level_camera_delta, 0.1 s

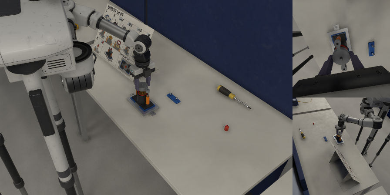R -17 866 1068, 0 100 0, 82 0 57, 51. Base. Camera 988, 0 66 75, 100 0 0

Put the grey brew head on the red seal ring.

R499506500500499500490 B500500500
